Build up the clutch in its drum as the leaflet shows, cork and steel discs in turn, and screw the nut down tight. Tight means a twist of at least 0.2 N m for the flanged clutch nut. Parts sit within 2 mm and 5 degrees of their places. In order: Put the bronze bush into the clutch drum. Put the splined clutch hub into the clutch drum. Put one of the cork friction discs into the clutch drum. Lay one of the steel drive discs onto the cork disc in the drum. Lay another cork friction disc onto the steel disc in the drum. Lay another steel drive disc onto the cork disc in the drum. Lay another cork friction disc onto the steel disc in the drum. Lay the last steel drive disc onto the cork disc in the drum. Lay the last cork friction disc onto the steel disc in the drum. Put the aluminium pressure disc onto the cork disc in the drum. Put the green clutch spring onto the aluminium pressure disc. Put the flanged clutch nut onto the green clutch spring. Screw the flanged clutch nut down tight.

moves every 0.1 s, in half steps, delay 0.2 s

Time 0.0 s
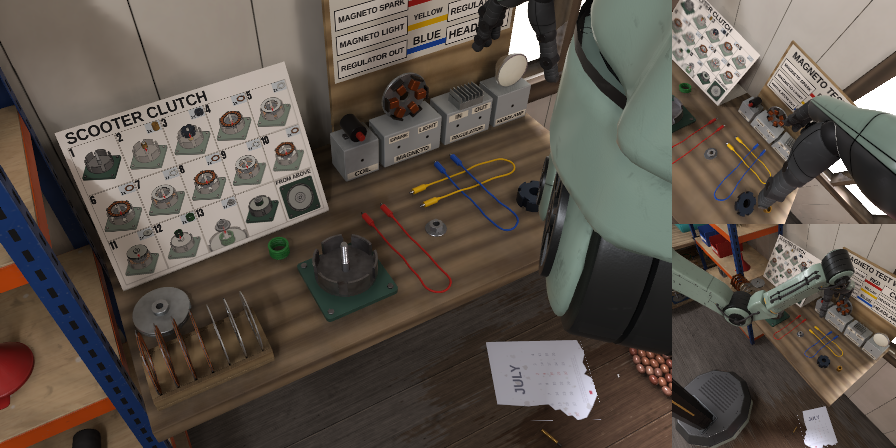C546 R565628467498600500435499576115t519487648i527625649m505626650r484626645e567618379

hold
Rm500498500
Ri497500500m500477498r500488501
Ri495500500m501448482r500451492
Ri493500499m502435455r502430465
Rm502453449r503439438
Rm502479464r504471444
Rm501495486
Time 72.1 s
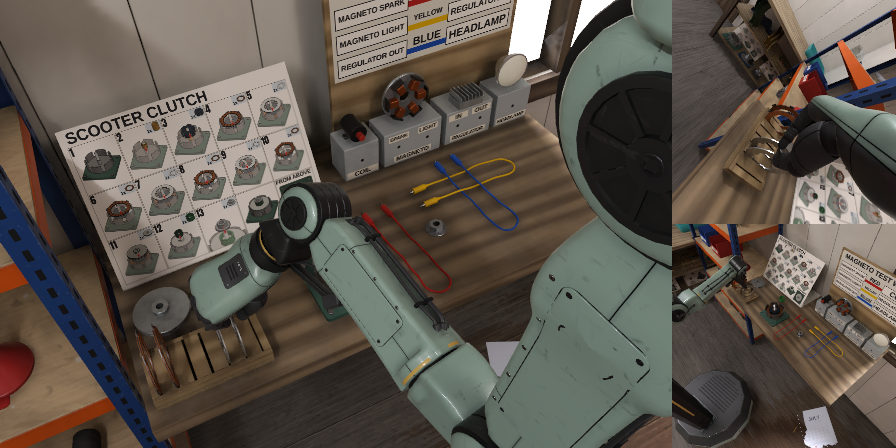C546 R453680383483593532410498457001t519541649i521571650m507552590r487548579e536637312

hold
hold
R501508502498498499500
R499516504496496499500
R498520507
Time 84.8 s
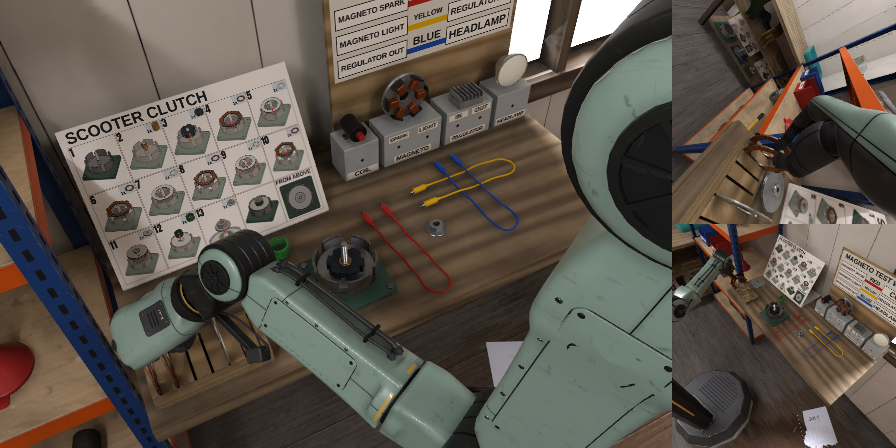C546 R428681370479589541410499456001t520541649i522570651m508552589r487548580e533636310

R496508501501500498500
R492514502
R492518507
R493522512
R497516509
R499508504
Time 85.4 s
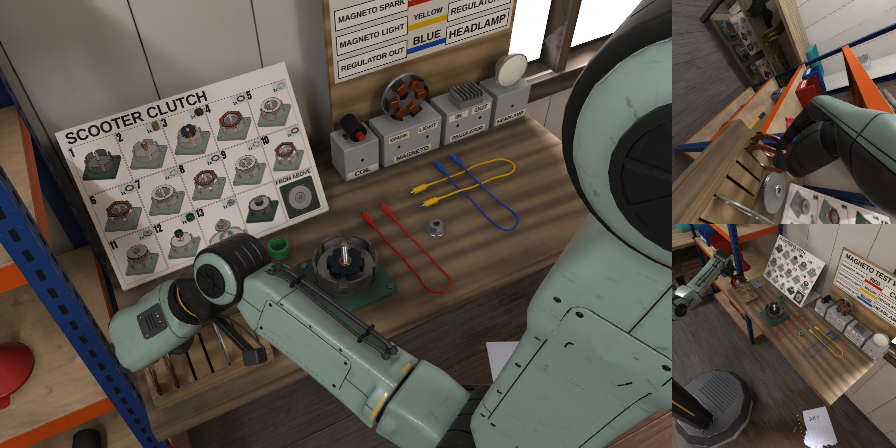C546 R427683371480589541410500456001t520541649i522570651m508552589r487548580e531636311

Ri499502500
hold
Rt500502500i500499500
Rt500505500i500496500
hold
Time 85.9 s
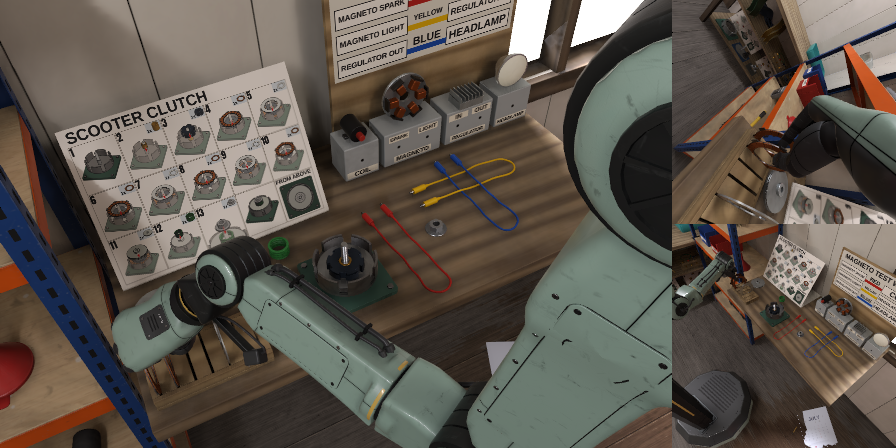C546 R427686372480589541410500456000t520541649i522569650m508552589r487548580e531636312

Rt500505500i501495500
hold
Rt500505498i501495498r500500499
R500498500t501510496i502490496m500500497r500500497
R498494501t501515494i502486494m500500496r500500496
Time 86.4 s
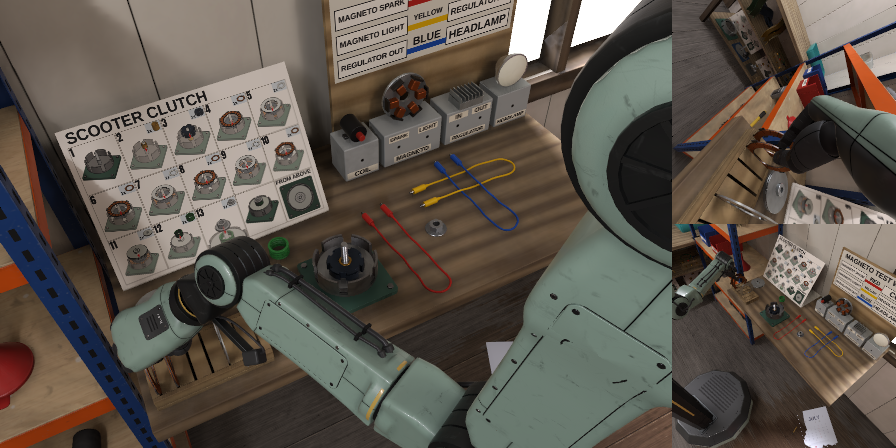C546 R427686372480589541410500456000t520546649i522565651m508552589r487548580e531636312

R498486499502500499500
R499464498m500500496r500500497
R502444499503498497500m500500496r500500497
R500422500509496489500m500500496r500500497
R500410500515492481500t502513496i502486495m500500496r500501497
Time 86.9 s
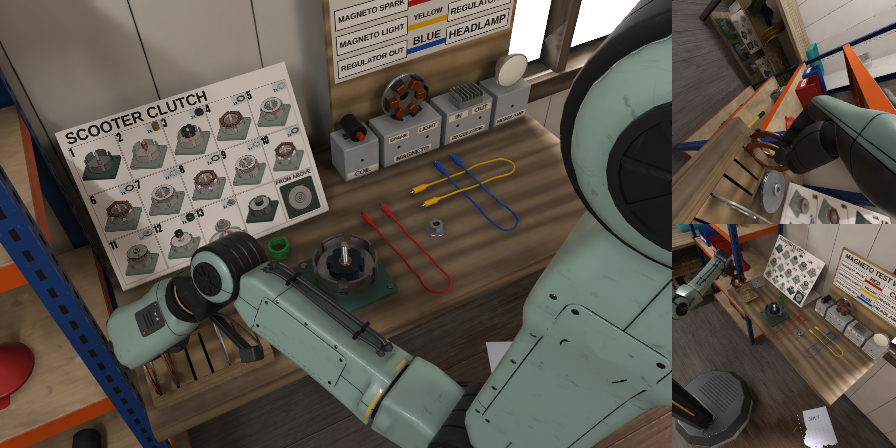C546 R426680372480589542410501456000t519547648i522564650m508552584r487548575e530636312

R500406500520490475500t503513496m500500496r500501497
R503412503523488472500
R521438513523488472500m500501497r500501497
R541468523523490472500
R561498536523490474500
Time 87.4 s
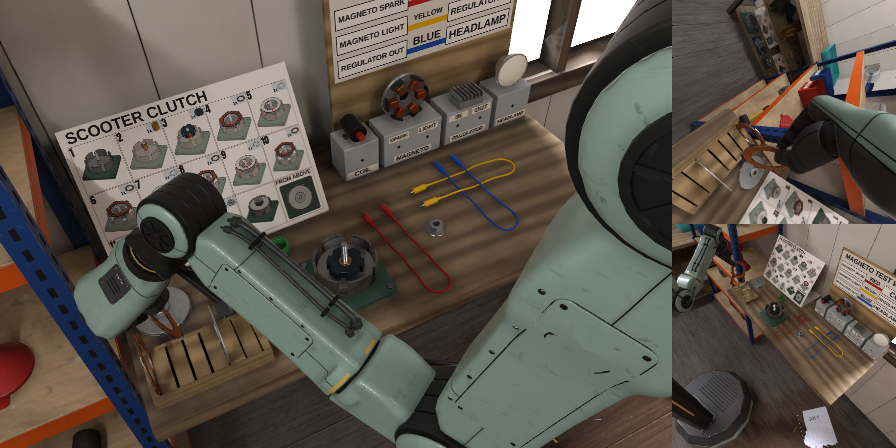C546 R428658373491584554416523451000t519547648i522564650m508552578r487549571e522634316

R574520544523488474500m500501499r500502498
R584532548523488472500
R584534548523488472500
R584536548523490474500
R586538547525490473500
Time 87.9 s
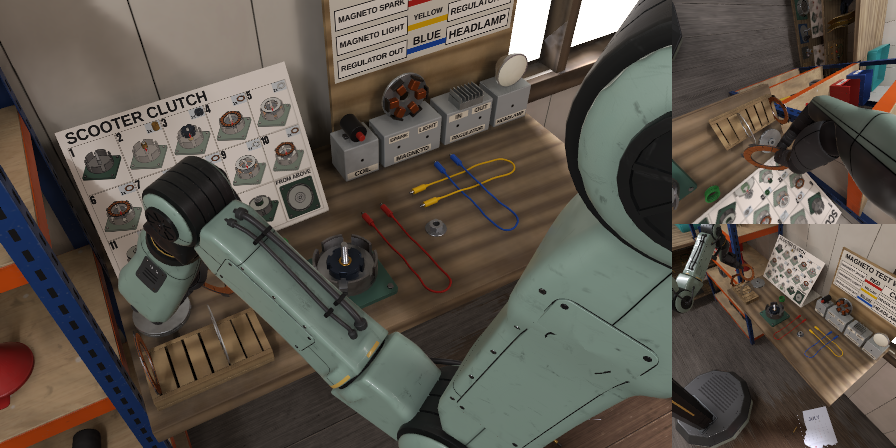C546 R445658384503570571431553450000t519547648i522564650m508554576r487552567e525635315

R587536544525488473500
R584532543523488474500
R586536547523490474500
R586540549525490473500
R588542548525488473500
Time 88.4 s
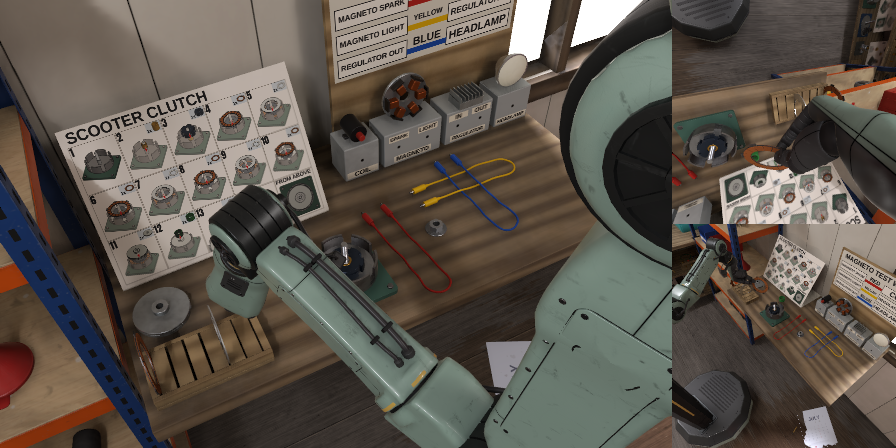C546 R472667399509549586455579459000t519547648i522564650m508554576r487552567e538637307

R582546544523488474500
R559566528523490474500
R529582514520490477500
R510570505512492486500
R502546501
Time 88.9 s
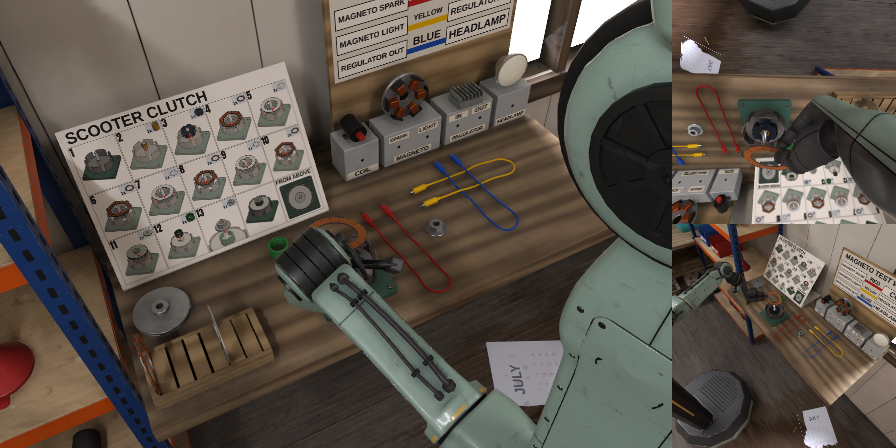C546 R492682410509527596479595475000t519547648i522564650m508554576r487552567e545637299

R500524500502500499500
R500510500t504514495
hold
hold
hold
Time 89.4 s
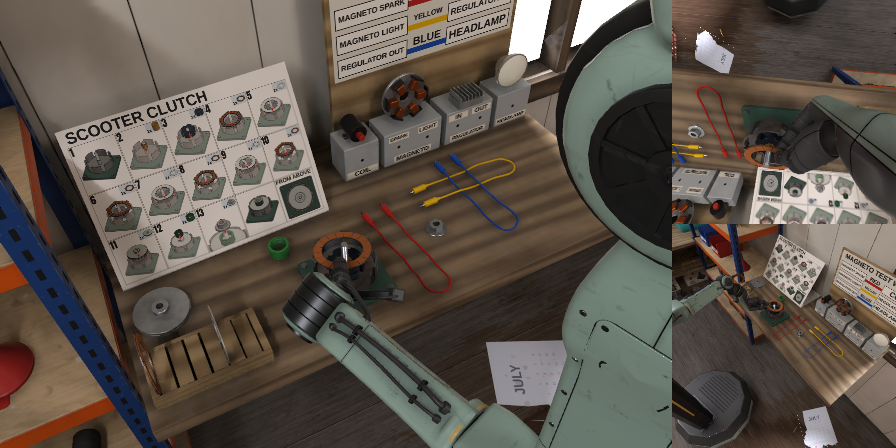C546 R492690411508522597484596479000t519547648i522564650m508554576r487552567e545637299

R502510501499500502500
R504516501499502504500
R504512499
R502504499501502502500
hold
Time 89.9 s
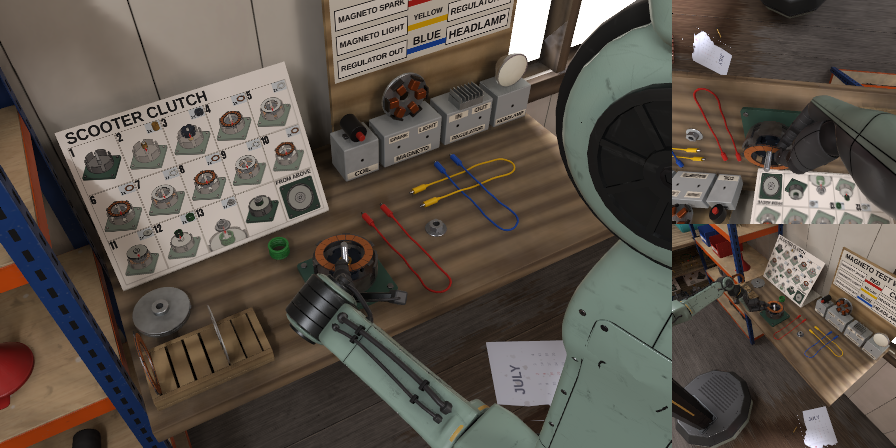C546 R493692411509523597482596479000t519547648i522564650m508554576r487552567e545637299

hold
hold
R498504499
R498508499499500498500
R500510500
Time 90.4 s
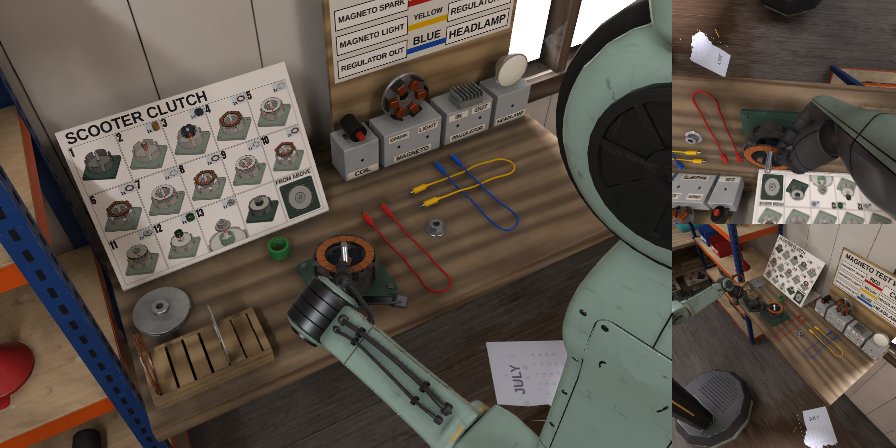C546 R493693411510523597481596479000t519547648i522564650m508554576r487552567e545637299

R498510501
R498512501
R498512501
R499512502
R498510501
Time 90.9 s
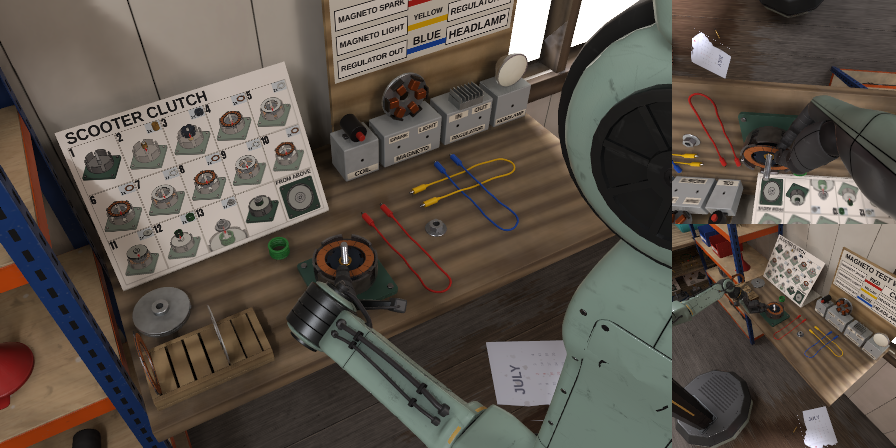C546 R493696411510523597482596479000t519547648i522563650m508554576r487552567e545637300

R498508501
R498510501
hold
hold
Rt505515495i502490495
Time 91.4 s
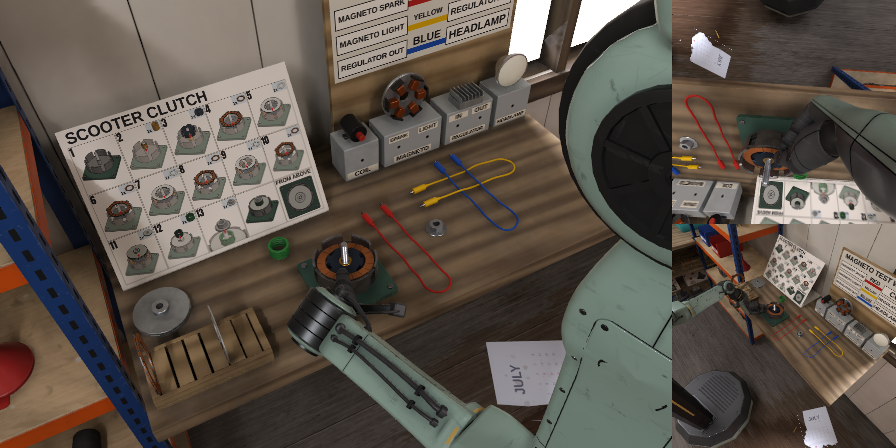C546 R493698411510523597482596479000t519546648i523562649m508554576r487552567e544637300

hold
R498504501499502498500t504512497i501492497
R498504499498502492500t501504499i500497500
R498504499497504484500t499500500i500500501
R496504499495506478500t500500499i500501500
R496502499494504481500t500500499
R496500495496502489500t500500499i499503500
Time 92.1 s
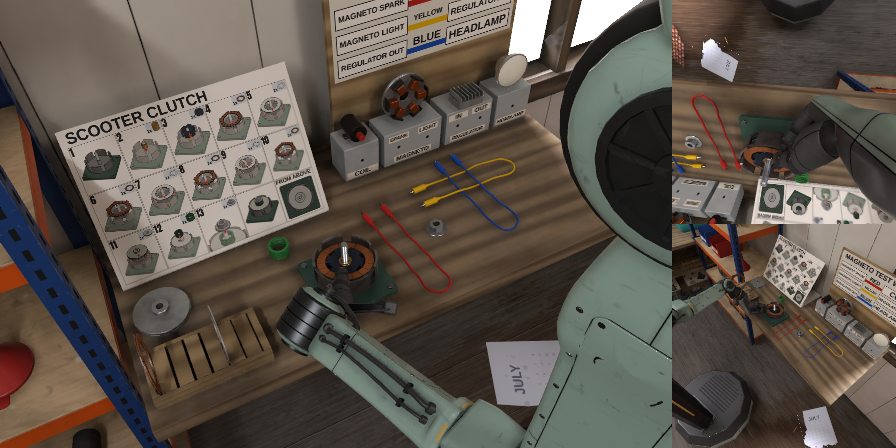C546 R493698411514523596490597478000t519544649i522562650m508554576r487552567e543637302

R496500489t500500499i499504500
R497500482i499505500
R497500478t500501500
R495502478i499504501
R495498483
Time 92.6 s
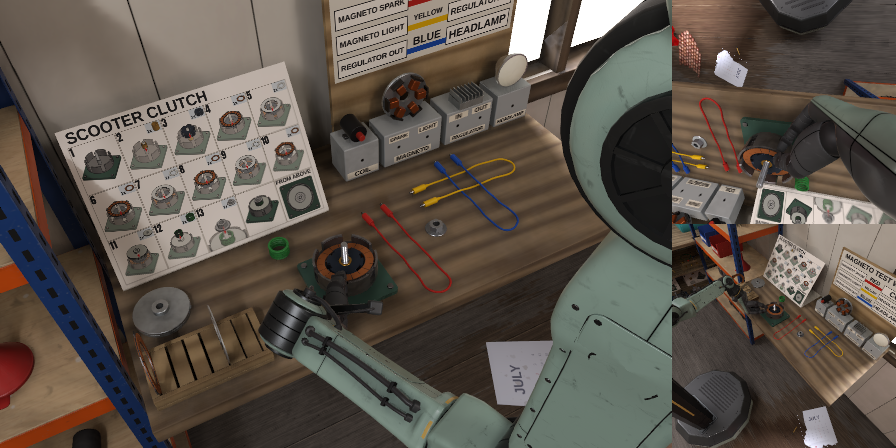C546 R492698408517524596497597476000t519542648i522565649m508554576r487552567e541637304

R496480489497502503500i499504501m500498514r500496513
R496462493492506509500m500498513
R490454495486510517500i500501500r500498510
R486454496484512522500
R486458496482512522500m500501501
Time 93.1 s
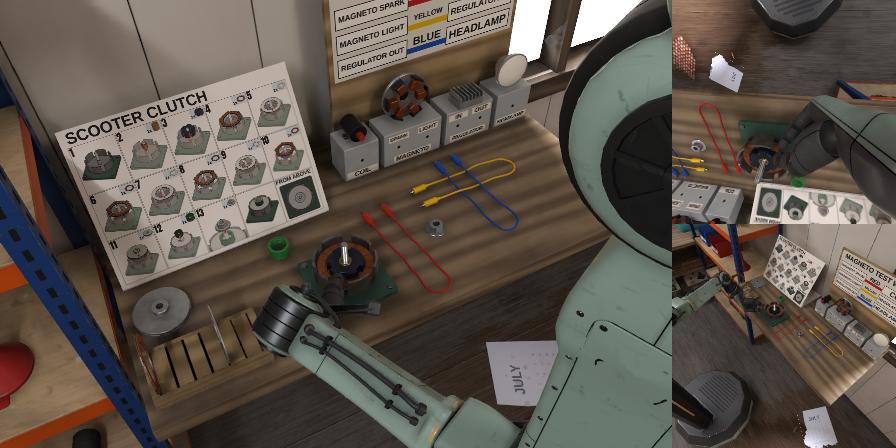C546 R491693404518529594491596472000t519543648i521570650m508552588r487548578e542637303

R487462498481512520500
R491472499486508517500
R496484499493506511500
R500492500
hold
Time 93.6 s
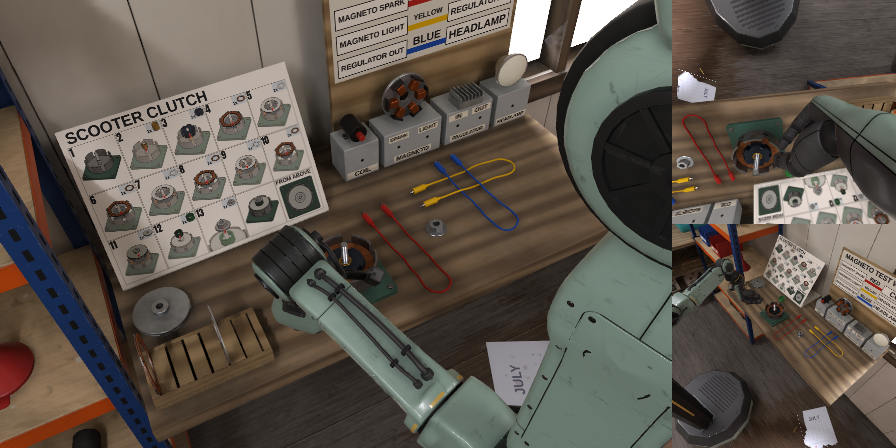C546 R487683403520547586470586460000t519543648i522569650m508553589r487548579e540637305

R500498500500500500500
hold
hold
hold
R488496495494504508500t501499500i500502500
R475492487488508514500
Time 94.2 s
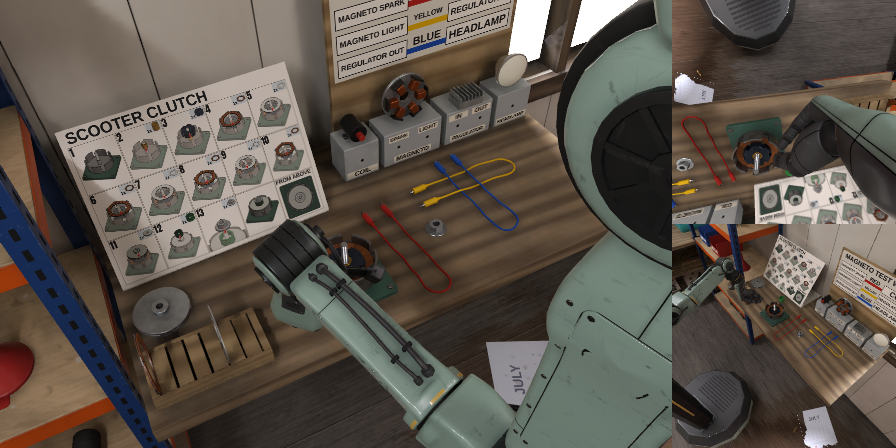C546 R488683403520547586470586460000t519543648i522569650m508553589r487548579e540637305

R463488482483510520500t500499500
R456488478480512523500
R456488478480512525500
R456488478480512525500
R457488476479514525500
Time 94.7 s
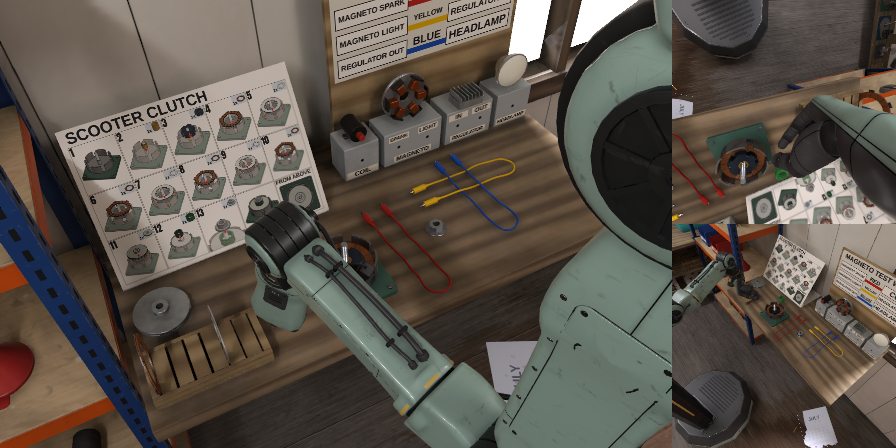C546 R480681398518560578455576453001t520542648i522571650m508553589r487548579e537637308

R457486476479514525500
R457486476479512525500
R457486476479512525500
R461484474480512525500
R461484474480512525500
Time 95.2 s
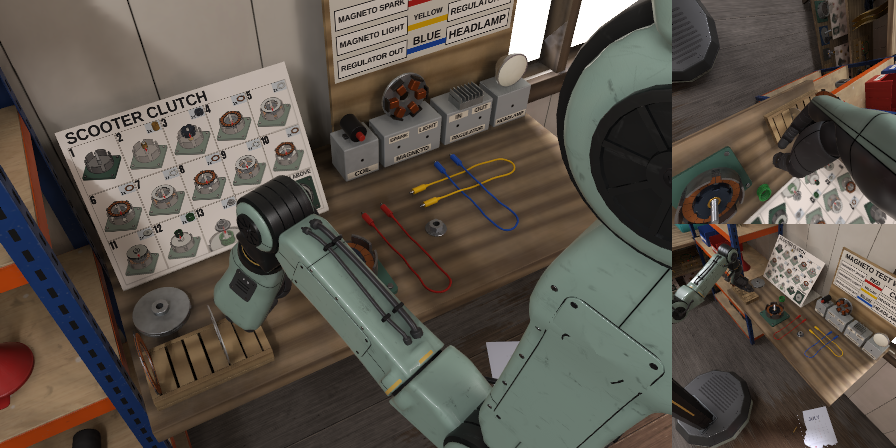C546 R466678390510579561431550447001t519542648i522571650m508553589r487548579e534636312

R459486475479512525500
R458486477479512525500
R458488477480514525500
R460492479480514525500
R471510486480512525500
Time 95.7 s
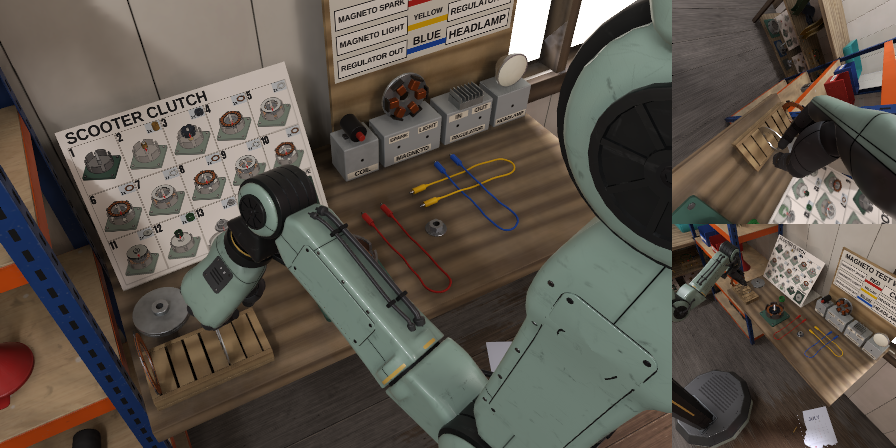C546 R453674382496590544416521450001t519542648i522571650m508553589r487548579e533636313

R483528499484510524500
R491534505490506516500
R496530507
R498520507
R499508502
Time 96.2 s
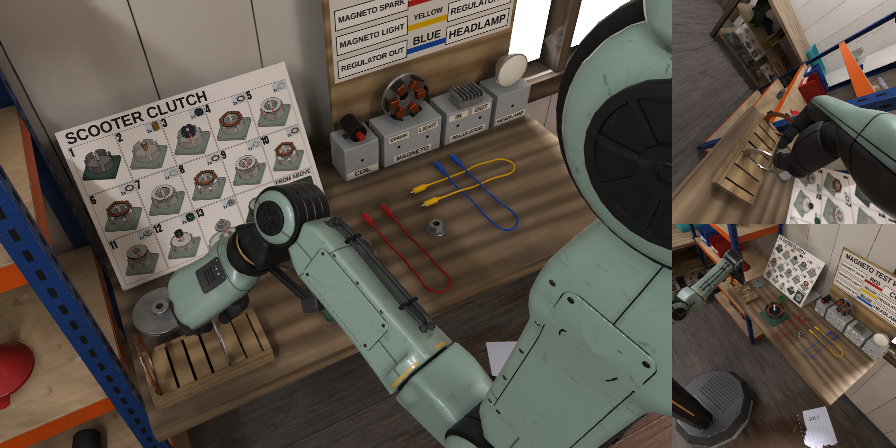C546 R447678379484593532410499456001t519542648i522571650m508553589r487548579e535636312

hold
hold
R500500500
hold
hold
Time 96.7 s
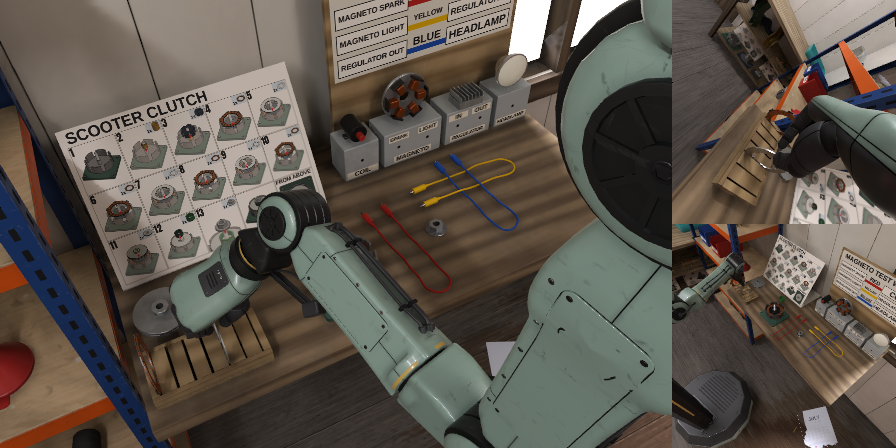C546 R446681380483593532410499456001t519542648i522571650m508553589r487548579e534636312

hold
R502508499500498500500
R504516501499496502500
R502520506
R499522509
R497516505
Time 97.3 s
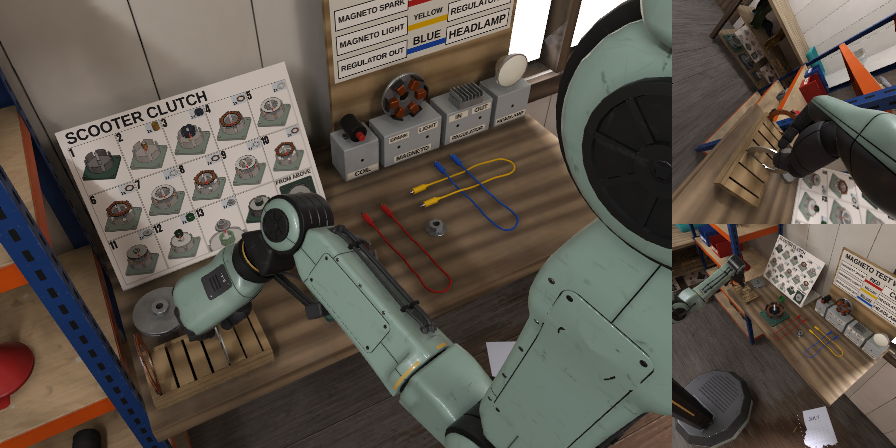C546 R447683380482593531411498455001t519542648i522571650m508553589r487548579e535636312

R499508502
R500502500
hold
Rt500501500i500499500
Rt500504500i500496500
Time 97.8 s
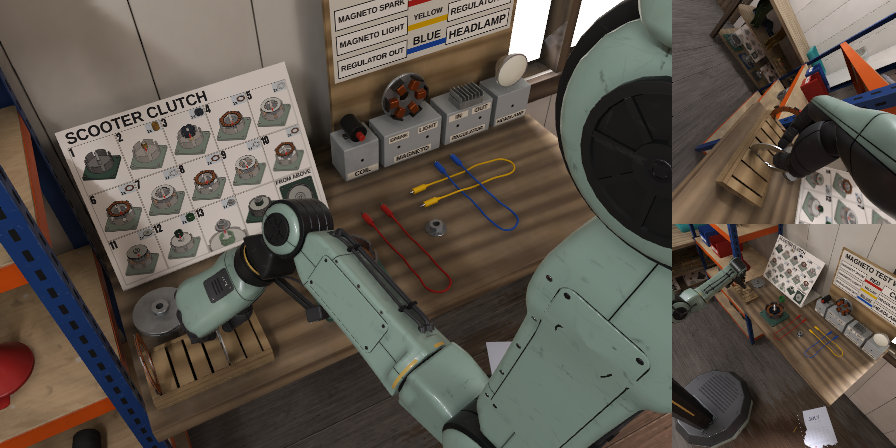C546 R446686381482593531411497455001t519542648i522571650m508553589r487548579e534636313

hold
Rt500504500i500496500
Rt500504500i501496500
R500500500t500504500i501496500
Rt500504500i501496500
Rt500502499i500497499
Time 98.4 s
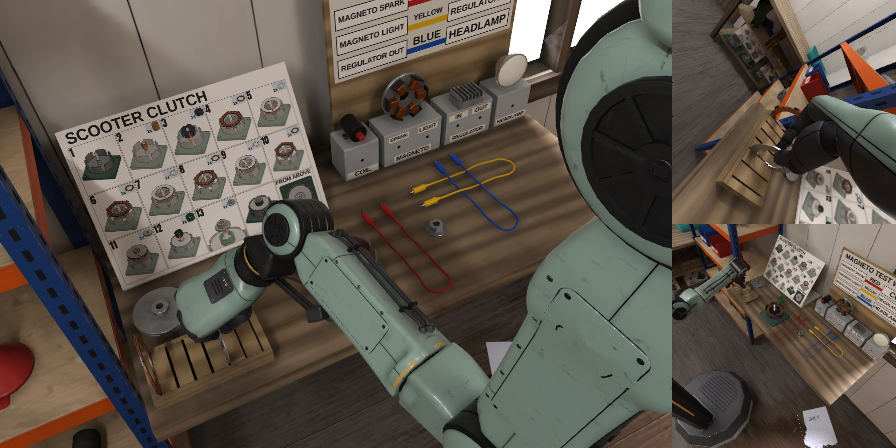C546 R446686381482593531411497455000t520546649i522566650m508553589r487548579e534636313

R498498501t501508497i501491496m500500497r500500498
R498496501t501514495i502486494m500499496r500500496
R499488498t502515494i503485494
R501466498m500500496r500500496
R504448499503498497500m500500496r500500497
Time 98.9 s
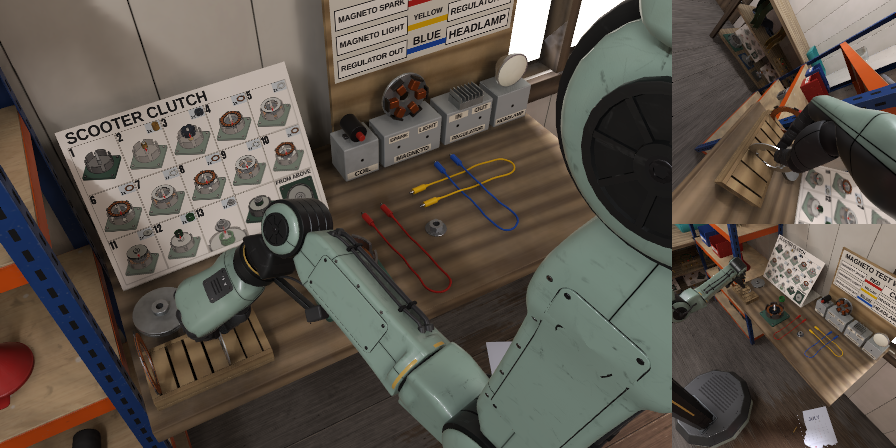C546 R446685381482593531411497455000t520548648i522564650m508552586r487549577e534636313

R507446504511494488500t501514495m500500496r500500497
R514452510519492481500m500500496r500501497
R531470520524490476500
R549488529524490476500m500500496r500501497
R552496532524490476500
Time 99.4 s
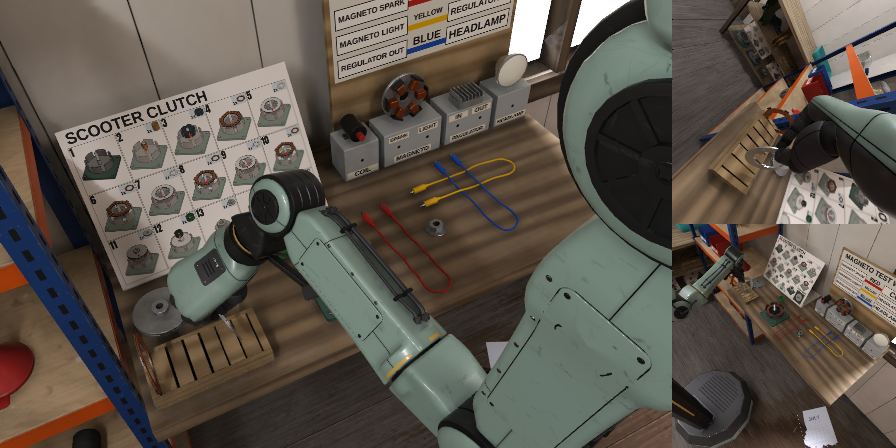C546 R448674383487591539413508452000t519549648i523564650m508552581r487549572e533636314

R551500530525490473500m500501497r500501497
R551500528525490473500
R551498528526490475500
R556498531528490475500t503514495m500501499r500501499
R560500532527490473500
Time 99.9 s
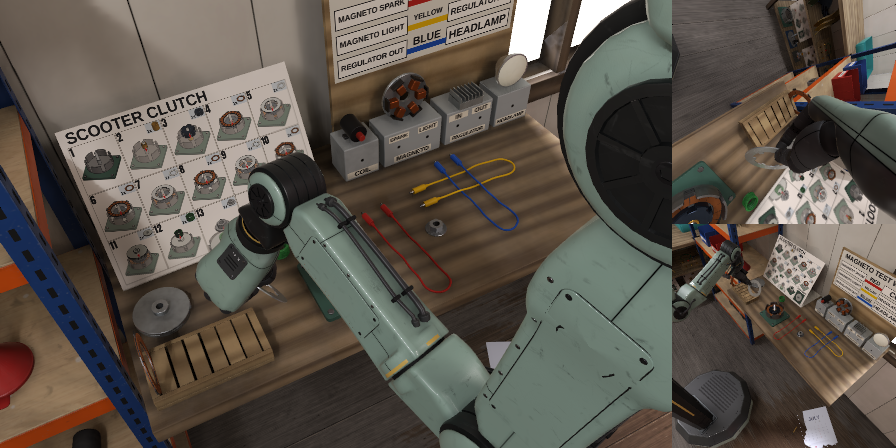C546 R464671393504579561425542449000t519549648i523564650m508553576r487551568e534636312

R559500530525490473500
R557500530526488475500
R557502530526490475500
R557504529526490475500
R552510528528490475500
